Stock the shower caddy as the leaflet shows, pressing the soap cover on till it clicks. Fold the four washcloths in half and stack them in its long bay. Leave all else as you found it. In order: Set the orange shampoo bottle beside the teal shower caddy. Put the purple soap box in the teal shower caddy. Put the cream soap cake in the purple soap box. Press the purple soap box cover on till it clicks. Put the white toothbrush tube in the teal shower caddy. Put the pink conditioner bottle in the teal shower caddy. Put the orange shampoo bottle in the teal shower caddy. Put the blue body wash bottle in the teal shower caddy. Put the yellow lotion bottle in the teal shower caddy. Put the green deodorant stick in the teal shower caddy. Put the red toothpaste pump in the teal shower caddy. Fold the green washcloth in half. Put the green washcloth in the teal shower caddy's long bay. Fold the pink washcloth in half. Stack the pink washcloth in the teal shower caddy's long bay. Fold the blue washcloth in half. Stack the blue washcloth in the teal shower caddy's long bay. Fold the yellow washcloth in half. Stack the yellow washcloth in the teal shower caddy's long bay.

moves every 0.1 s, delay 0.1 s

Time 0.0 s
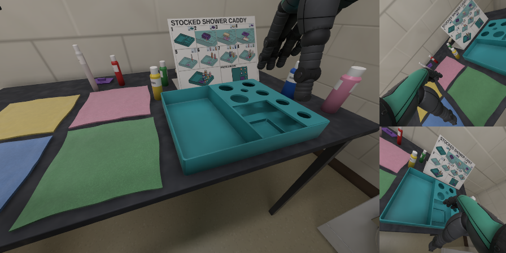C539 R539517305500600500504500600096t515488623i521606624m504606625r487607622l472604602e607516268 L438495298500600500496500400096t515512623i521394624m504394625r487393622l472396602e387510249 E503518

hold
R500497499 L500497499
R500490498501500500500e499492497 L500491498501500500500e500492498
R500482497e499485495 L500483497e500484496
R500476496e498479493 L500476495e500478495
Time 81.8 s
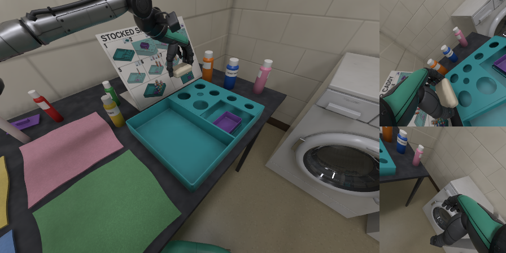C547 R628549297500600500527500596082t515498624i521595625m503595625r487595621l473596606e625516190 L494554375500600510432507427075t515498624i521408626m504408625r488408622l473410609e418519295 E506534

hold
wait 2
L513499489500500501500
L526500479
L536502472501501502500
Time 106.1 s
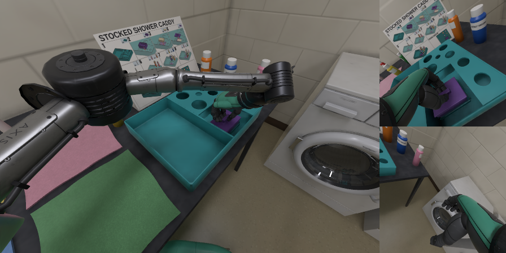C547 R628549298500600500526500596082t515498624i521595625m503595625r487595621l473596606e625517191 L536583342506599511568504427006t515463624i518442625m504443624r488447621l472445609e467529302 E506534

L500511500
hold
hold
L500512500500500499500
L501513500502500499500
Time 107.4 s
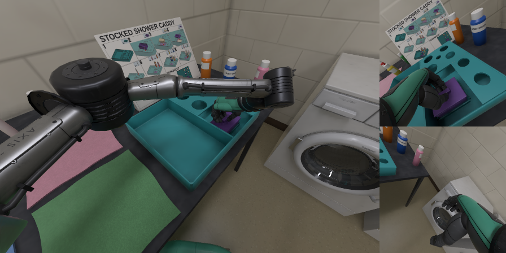C547 R628549298500600501526499596082t515498624i521595625m503595625r487595621l473596606e626517192 L536583342506599515568507427006t516462623i520441625m504442624r487446621l472445609e467532303 E506534

L501508501
L500505501
L500503501
L500502501
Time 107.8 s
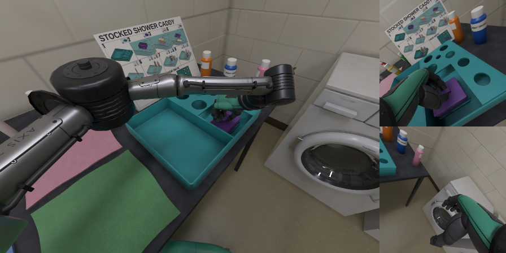C547 R628549298500600500526500596082t515498624i521595625m503595625r487595621l473596606e625516191 L536583342506599513568506427006t516462623i520441625m504442624r487446621l472445609e467532302 E506534

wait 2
L500501500
L500500500
L500499500
L500498500
L500498500
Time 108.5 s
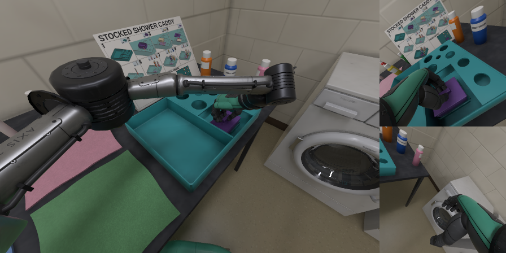C547 R628549298500600500526500596082t515498624i521595625m503595625r487595621l473596606e625516191 L536583341506599513569505427006t516462623i520441625m504442625r487446621l472445609e467532302 E506534

hold
hold
L500498500
L500497500
L500496500
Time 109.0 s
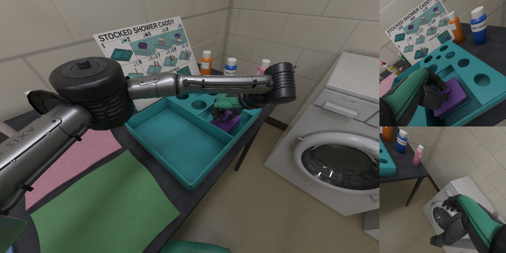C547 R628549298500600500526500596082t515498624i521595625m503595625r487595621l473596606e625516191 L536582342506599513569505427006t516462623i520441625m504442625r487446621l472445609e467532302 E506534

hold
L500498500
hold
hold
hold
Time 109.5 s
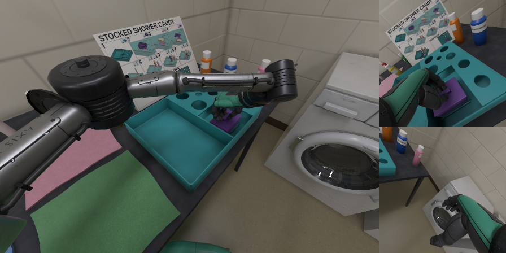C547 R628549298500600500526500596082t515498624i521595625m503595625r487595621l473596606e625516191 L536581342506599513569505427006t516462623i521441625m504442625r487446621l472445609e467531302 E506534

L500501499t503473487m501509495
L500502499
L500503500
L500503500
L500503500
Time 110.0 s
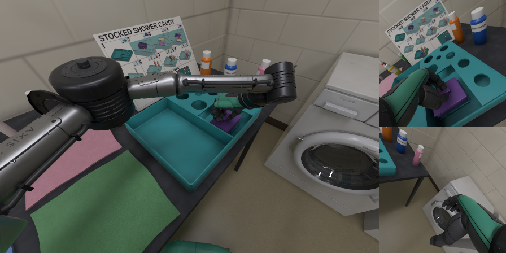C547 R628549298500600500526500596082t515498624i521595625m503595625r487595621l473596606e625516191 L536582342506599513569505427006t516462623i521441625m505442624r487446621l472445609e467532302 E506534

L500502499
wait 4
L500501500
hold
L500501499
hold
hold
Lt501486495i500509497m500505498r500501500
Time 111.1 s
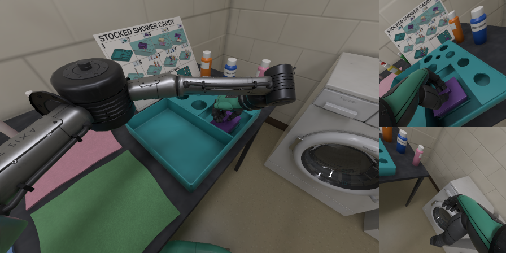C547 R628549298500600500526500596082t515498624i521595625m503595625r487595621l473596606e625516191 L536583341506599513569505427007t516462623i521441626m505441624r487447621l472445609e467532302 E506534

Lt499500500i500501500m500501500r500499500
Lt500501500i500499500m500499500l500499500
Lt500501500i500498500m500498500r500498500l500498500
Lt500502500i500498500m500497500r500497500l500497500
Lt500502500i500498500m500497500r500497500l500496500
Lt499511500i500492499m500490500r499485501l499489500
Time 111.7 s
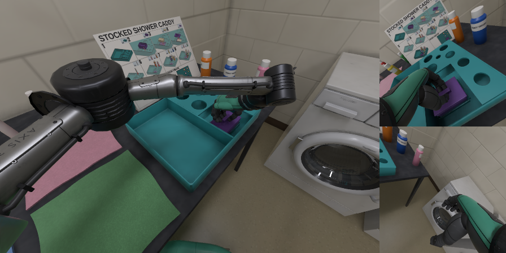C547 R628549298500600500526500596082t515498624i521595625m503595625r487595621l473596606e625516191 L536583341506599513569505427011t516464623i521438626m505439624r487444621l473442609e467532302 E506534

Lt499515501m499488501r500486501l500487500
Lt499516501i500494500m499487501r500490500l500489500
L500501500t499514501m499491501r501496500l501494500
Lt499511501m499496501
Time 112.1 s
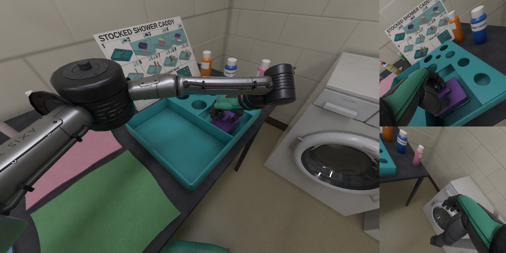C547 R628549298500600500526500596082t515498624i521595625m503595625r487595621l473596606e625516191 L536583341506599513569505428033t516475623i521430625m504425625r487431621l472429609e467532302 E506534

Lt499506501m500501500l500499500
Lt499500501m500504500
Lm500505500
Lt500499501m500505500
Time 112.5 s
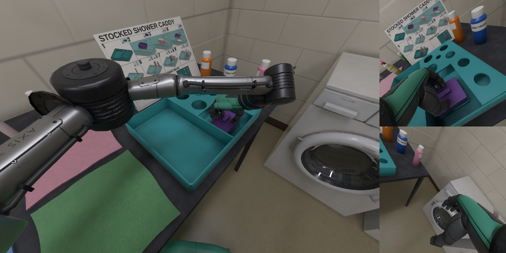C547 R628549298500600500526500596082t515498624i521595625m503595625r487595621l473596606e625516191 L536583341506599513569505427033t515477624i521430626m504428625r488430621l473428609e467532302 E506534

L500494500500501500500m500502500l500499500
L499480500t500502500i500498500m500499500r500498500l500498500
L497468501500504500500t500504500i500496500m500496500r500496500l500496500e494478501
L494464502499510501500t500504500i500496500r500496500l500496500e486467500
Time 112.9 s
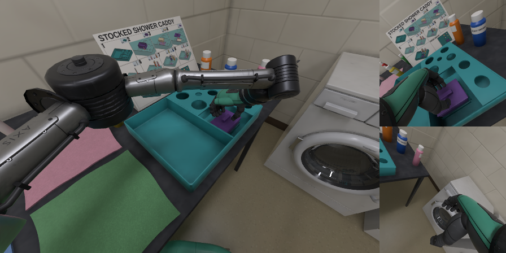C547 R628549298500600500526500596082t515498624i521595625m503595625r487595621l473596606e625516191 L536575341507599512567505426035t515478624i521429626m504428625r488428621l473426609e465528302 E506534

L488465503497514502500r500497500e477470500
L481467503497515502500
L475472504497515501500l500499500
L470476505497514501500
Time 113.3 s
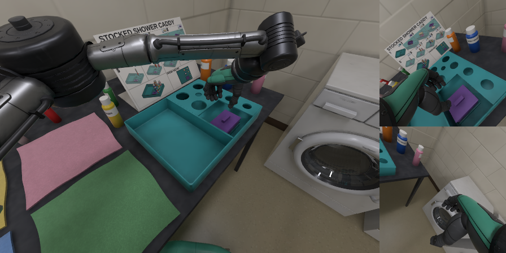C547 R628549298500600500526500596082t515498624i521595625m503595625r487595621l473596606e625517191 L529562343506600507549503413039t515480625i521426626m504426625r488425621l473424609e453518303 E506534

L469481505497513501500
L470486505498511501500
L472491504498509501500
L476495503498508501500e473498495
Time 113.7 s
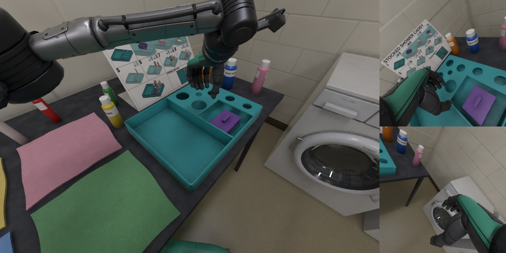C547 R628549298500600500526500596082t515498624i521595625m503595625r487595621l473596606e625517191 L516556345506600503534501406040t515480625i521426626m504426625r488425621l473423609e438517301 E506534

L483497502499505501500e482498496
L492498501e492498498
hold
hold
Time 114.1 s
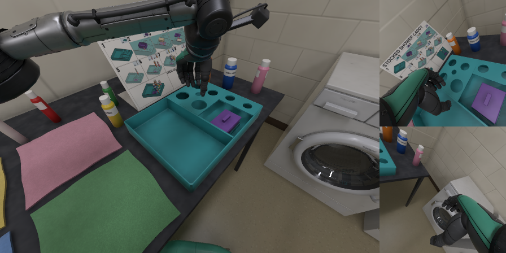C547 R628549298500600500526500596082t515498624i521595625m503595625r487595621l473596606e625516191 L511555345505600502529500404040t515480625i521426626m504426625r488425621l473423609e433516300 E506534

hold
hold
L484495500500501500500t500502500i500498500m500498500r500498500l500498500
L468489501500503501500t500503500i500497500m500497500
L457485500500503501500r500498500l500498500
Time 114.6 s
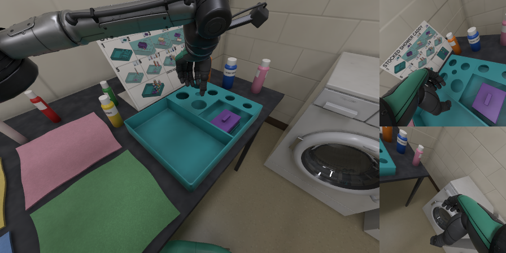C547 R628549298500600500526500596082t515498624i521595625m503595625r487595621l473596606e625516191 L507553345505600502528500404041t515481625i521425626m504425625r488424621l473422609e427516298 E506534

L453484499499503501500e458499482
L452484498499504501500e460497479
L452484498500504501500
L452486497500504501500
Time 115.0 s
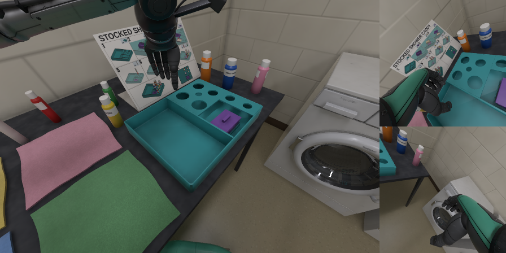C547 R628549298500600500526500596082t515498624i521595625m503595625r487595621l473596606e625517191 L487547345504600501523500403045t515483625i521423626m504423625r488423621l473421609e410516290 E506534

L452486497499503501500
L451486496499503501500
L451487496500504501500
L450489495500504501500e471506469
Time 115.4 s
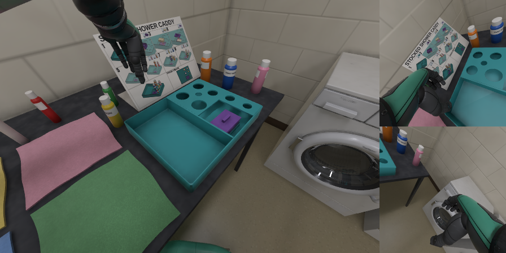C547 R628549298500600500526500596082t515498624i521595625m503595625r487595621l473596606e625516191 L466541343503600501518500402045t515483625i521423626m504423625r488423621l473421609e396519278 E506534

L450490494499503501500e474506466
L450492494499503501500e477507467
L450493494500504502500
L450495494500504502500
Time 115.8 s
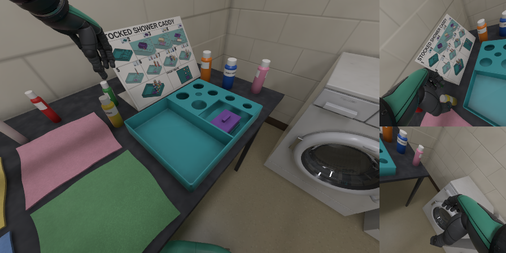C547 R628549298500600500526500596082t515498624i521595625m503595625r487595621l473596606e625516191 L445537341501600500513500401045t515483625i521423626m504423625r488423621l473421609e385522263 E506534

L450497494499503501500
L449498493500502500500
L449499492500502500500
L449499491
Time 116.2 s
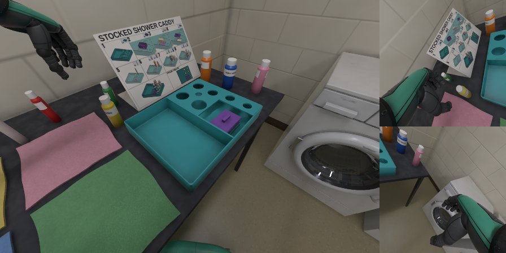C547 R628549298500600500526500596082t515498624i521595625m503595625r487595621l473596606e625516191 L423536338500600500508500400045t515483625i521423626m504423625r488423621l473421609e380527250 E506534

L450499490500501500500
L451499489
L451499489500501501500
L450499490500501501500
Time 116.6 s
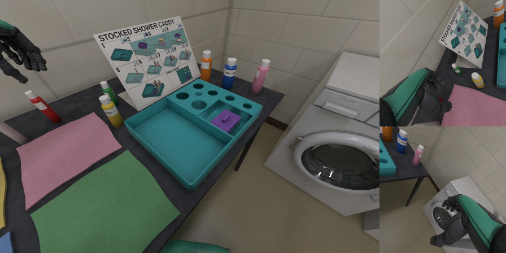C547 R628549298500600500526500596082t515498624i521595625m503595625r487595621l473596606e625516191 L402536333501600500507500400045t515483625i521423626m504423625r488423621l473421609e377530239 E506534

L450498490500501500500
L450499490500501500500
L451500491500501500500e499504493
L453500493e499504498
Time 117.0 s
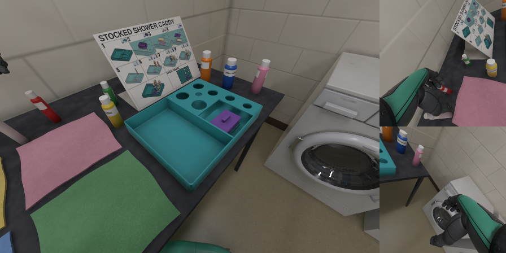C547 R628549298500600500526500596082t515498624i521595625m503595625r487595621l473596606e625517191 L381535329500600500505500400045t515483625i521423626m504423625r488423621l473421609e377531233 E506534

L455501495500501501500
L461505497
L467510498
L473511499
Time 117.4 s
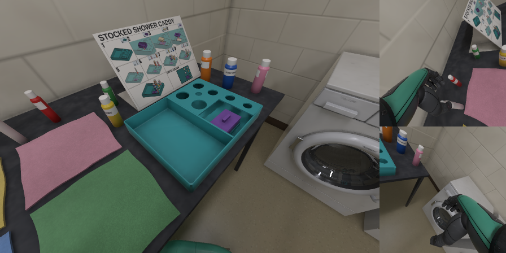C547 R628549298500600500526500596082t515498624i521595625m503595625r487595621l473596606e625516191 L363537327500600500503500400045t515483625i521423626m504423625r488423621l473421609e377532233 E506534

L478509499
L487505500
L496502500
hold
